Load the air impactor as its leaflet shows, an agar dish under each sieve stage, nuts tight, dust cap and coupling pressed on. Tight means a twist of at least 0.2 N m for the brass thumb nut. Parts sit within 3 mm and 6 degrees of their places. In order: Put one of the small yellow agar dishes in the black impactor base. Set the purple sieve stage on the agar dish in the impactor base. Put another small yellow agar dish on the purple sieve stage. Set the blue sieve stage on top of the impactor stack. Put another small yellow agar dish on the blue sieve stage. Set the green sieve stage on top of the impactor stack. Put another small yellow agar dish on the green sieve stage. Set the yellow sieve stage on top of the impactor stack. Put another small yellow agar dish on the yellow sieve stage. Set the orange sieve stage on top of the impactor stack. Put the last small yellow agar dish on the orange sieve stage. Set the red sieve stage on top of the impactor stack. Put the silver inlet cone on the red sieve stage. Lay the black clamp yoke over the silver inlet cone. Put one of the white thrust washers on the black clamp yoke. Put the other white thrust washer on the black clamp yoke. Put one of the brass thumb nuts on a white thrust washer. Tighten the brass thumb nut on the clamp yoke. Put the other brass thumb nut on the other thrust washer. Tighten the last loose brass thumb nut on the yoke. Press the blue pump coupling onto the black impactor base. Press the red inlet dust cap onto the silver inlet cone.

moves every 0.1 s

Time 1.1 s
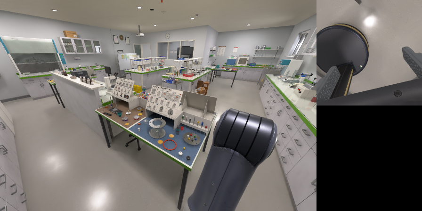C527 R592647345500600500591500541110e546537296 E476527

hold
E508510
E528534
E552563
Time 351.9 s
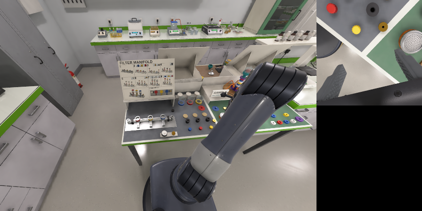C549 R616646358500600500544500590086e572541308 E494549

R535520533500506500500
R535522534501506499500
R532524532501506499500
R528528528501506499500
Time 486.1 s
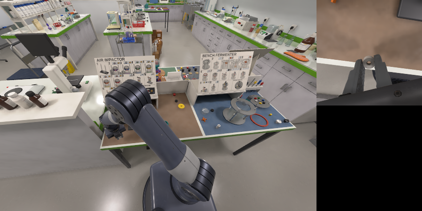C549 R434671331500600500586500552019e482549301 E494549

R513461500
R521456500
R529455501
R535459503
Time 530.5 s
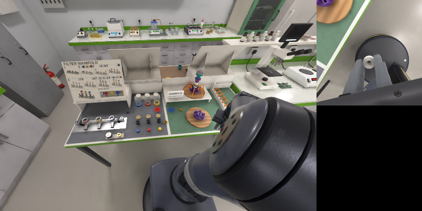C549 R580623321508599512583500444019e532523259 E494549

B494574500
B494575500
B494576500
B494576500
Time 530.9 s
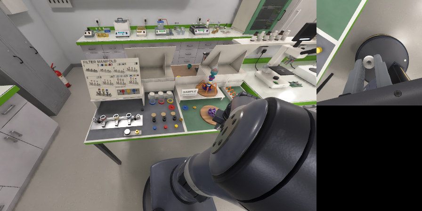C549 R580623320508599512583500444019e532524259 E494549

B494576500
B494575500
B494575500
B494576500
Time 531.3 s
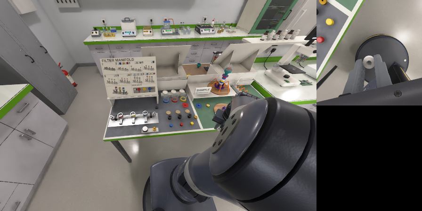C549 R580623321508599512583500444019e532523259 E494549

B494574500
B494573500
B494572500
B494570500
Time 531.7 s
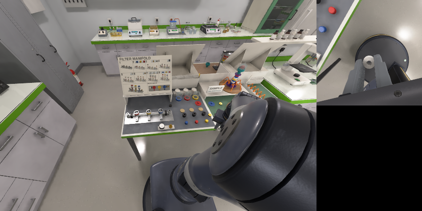C549 R580623320508599512583500444019e531524259 E494549

B495569500
B495566500
B495564499
B495563499
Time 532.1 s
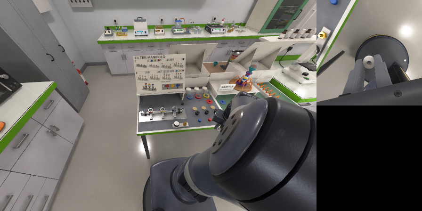C549 R580623321508599512583500444019e531523259 E494549

B495560500
B495558501
B495556500
B496554500
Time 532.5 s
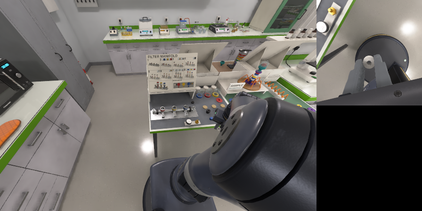C549 R580623321508599512583500444019e527524258 E494549

B496551500
B496546500
B496543500
B497540500
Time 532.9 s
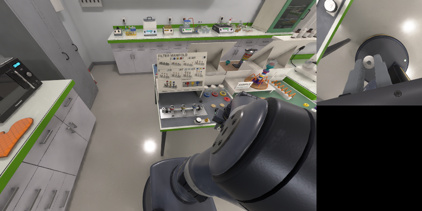C549 R580623321508599512583500444019e530523259 E494549

B497538500
B497535500
B497531500
B498527500
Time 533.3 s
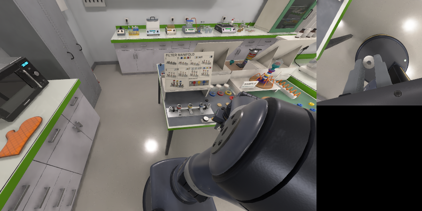C549 R580623321508599512583500444019e529523259 E494549

B499523500
B499520500
B498516500
B499512500
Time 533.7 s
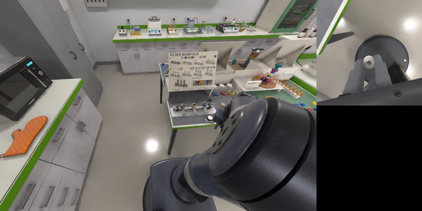C549 R580623320508599512583500444019e528523258 E494549

B499508500
hold
B500502498
B500504494
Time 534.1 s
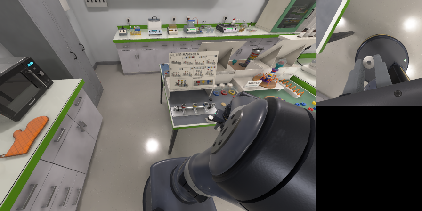C549 R580623321508599512583500444019e527524258 E494549

B500510487
B500515480
B500520474
B500524468
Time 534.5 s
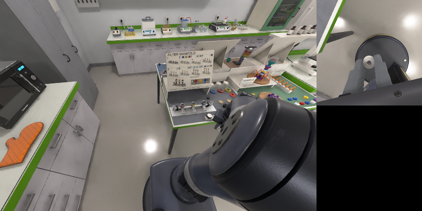C549 R580623321508599512583500444019e528524258 E494549

B500529461
B501534455
B501538449
B501542443
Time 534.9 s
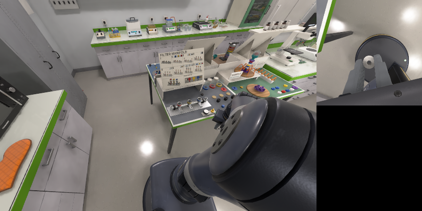C549 R580623321508599512583500444019e527524258 E494549

B501545439
B502549434
B502552430
R499500501 B502555427
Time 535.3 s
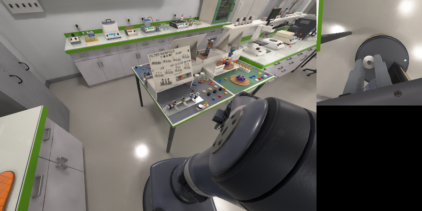C549 R580623321508599512583500444019e527524258 E494549

B503558423
B503560420
B503561418
B503562416
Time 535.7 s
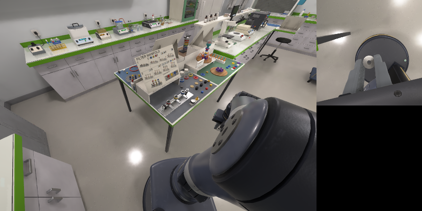C549 R580623321508599512583500444019e531524259 E494549

B504563415
B504563416
B503562417
B503562416
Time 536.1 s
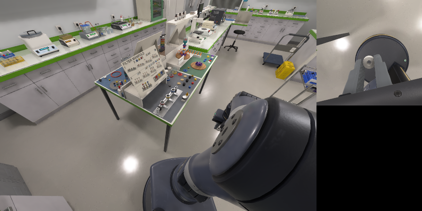C549 R580623321508599512583500444019e531524259 E494549

B503562417
B503560420
B503558422
B503556424
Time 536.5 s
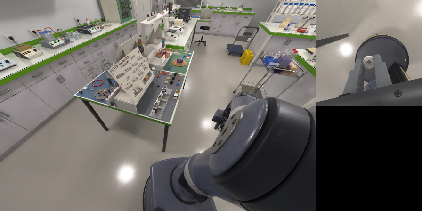C549 R580623321508599512583500444019e530523259 E494549

B502554428
B502551432
B502548436
B501544441
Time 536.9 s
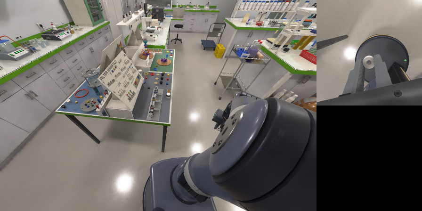C549 R580623321508599512583500444019e530523258 E494549

B501540447
B501536452
B501532457
B500527463
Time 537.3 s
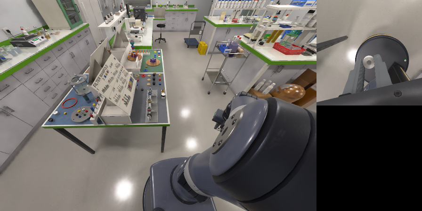C549 R580623321508599512583500444019e529523258 E494549

B500523469
B500517476
B500513483
B500508490
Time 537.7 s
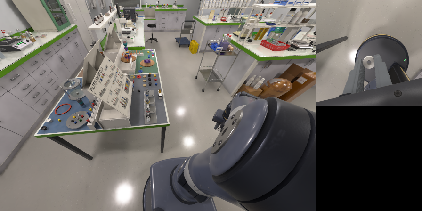C549 R580623321508599512583500444019e528523258 E494549

hold
B500503499
B500507500
B500512500
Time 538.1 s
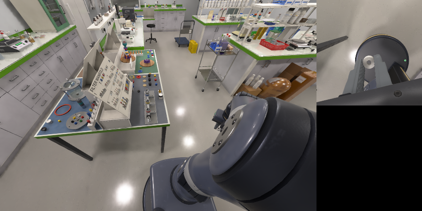C549 R580623321508599512583500444019e528524258 E494549

B500516500
B500521500
B500526500
B500530500
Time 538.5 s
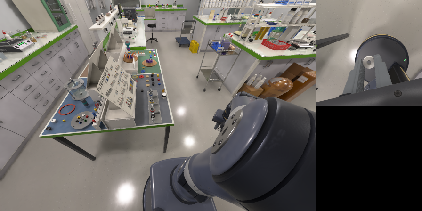C549 R580623321508599512583500444019e529524258 E494549

B500534500
B500539500
B500543500
B500547500
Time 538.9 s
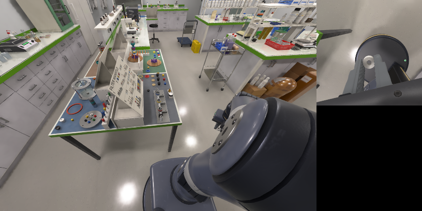C549 R580623321508599512583500444019e530524258 E494549

B500550500
B500554499
B500557499
B500559500
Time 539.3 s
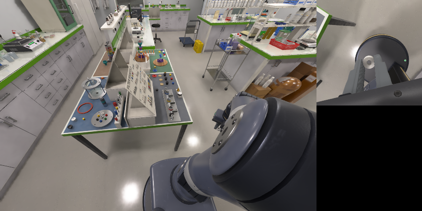C549 R580623321508599512583500444019e527524258 E494549

B500562500
B500566499
B500568499
B500570500
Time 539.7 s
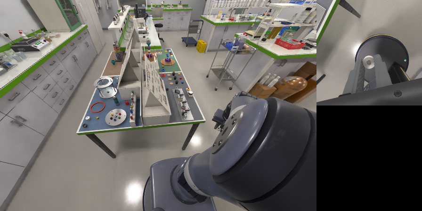C549 R580623321508599512583500444019e531524259 E494549

B500571500
B500572500
B500573499
B500574499
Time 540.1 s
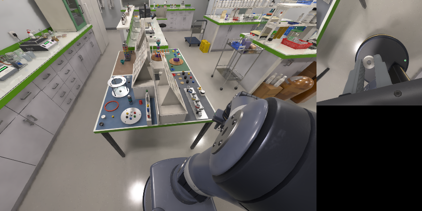C549 R580623321508599512583500444019e531524259 E494549

B500576500
B500575500
B500576499
B500574499
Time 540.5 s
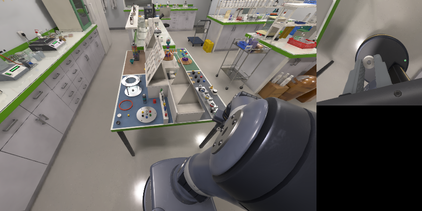C549 R580623321508599512583500444019e532523259 E494549

B500574500
B500573500
B500572500
B500570499
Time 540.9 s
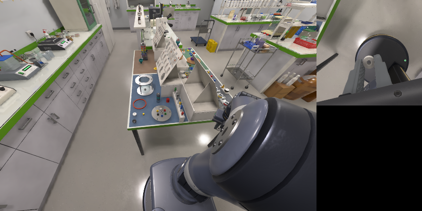C549 R580623321508599512583500444019e532523259 E494549

B500568499
B500566500
B500564500
B500562499
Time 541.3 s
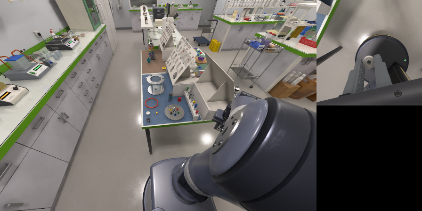C549 R580623321508599512583500444019e531523259 E494549

B500559499
B500555500
B500552500
B500548500
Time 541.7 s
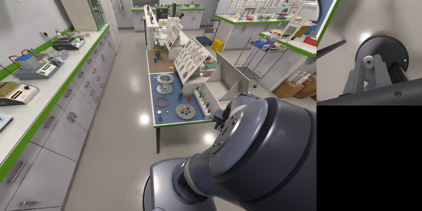C549 R580623321508599512583500444019e530524258 E494549

B500545500
B500540500
B500536500
B500532500
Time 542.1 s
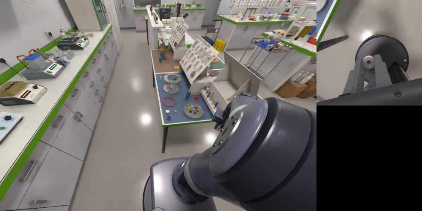C549 R580623321508599512583500444019e528523258 E494549

B500528499
B500524499
B500519500
B500514500
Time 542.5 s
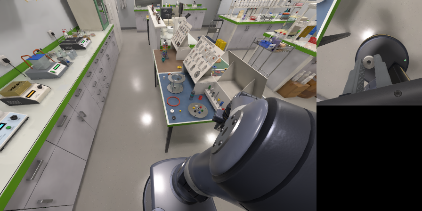C549 R580623321508599512583500444019e529523258 E494549

B500510500
hold
B500503498
B500505493
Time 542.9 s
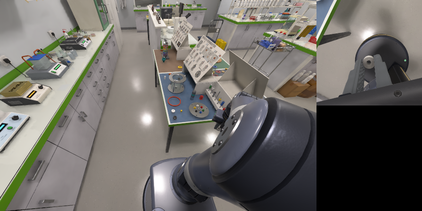C549 R580623321508599512583500444019e527524258 E494549

B501510487
B501516480
B501522472
B501527465
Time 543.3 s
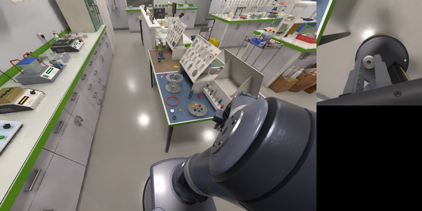C549 R580623321508599512583500444019e529524258 E494549

B502532459
B502537453
B503541447
B504545442
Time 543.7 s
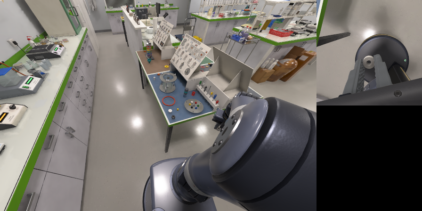C549 R580623321508599512583500444019e530524258 E494549

B504549437
B504552433
B505555429
B505559424
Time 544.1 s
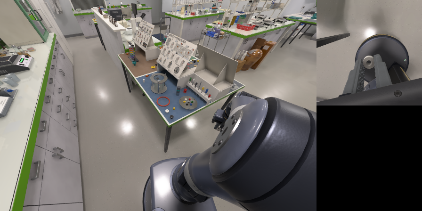C549 R580623321508599512583500444019e530524258 E494549

B506561422
B506563418
B506564417
B506565416
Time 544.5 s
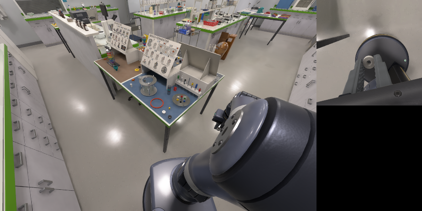C549 R580623321508599512583500444019e531523259 E494549

B507565417
B507565416
B507565415
B506565416
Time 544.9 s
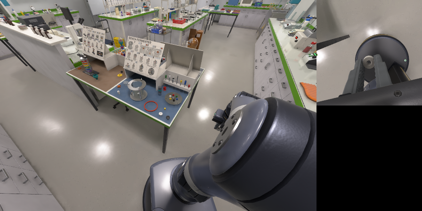C549 R580623321508599512583500444019e531524258 E494549

B506563419
B506560422
B506559423
B505557427
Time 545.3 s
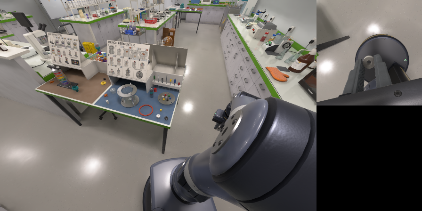C549 R580623321508599512583500444019e530524258 E494549

B504554430
B504550436
B504547440
B503542446
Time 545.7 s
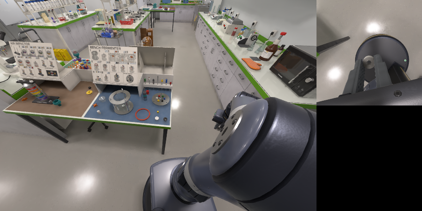C549 R580623321508599512583500444019e530523258 E494549

B502537452
B502533457
B502529463
B501524470
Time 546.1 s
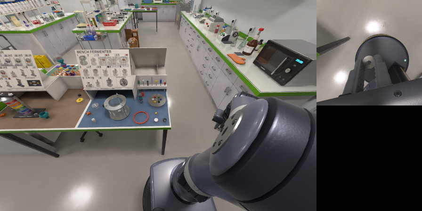C549 R580623321508599512583500444019e528523258 E494549

B501518477
B501512484
B500507491
hold
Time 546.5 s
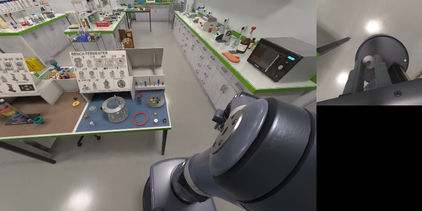C549 R580623321508599512583500444019e528523258 E494549

hold
hold
hold
hold
B500502500
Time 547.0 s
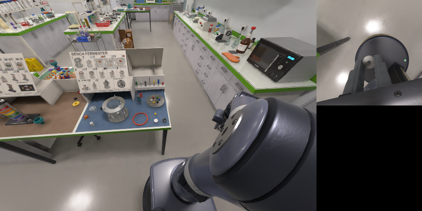C549 R580623321508599512583500444019e527524258 E494549

B501506500
B502511500
B502517500
B503522500
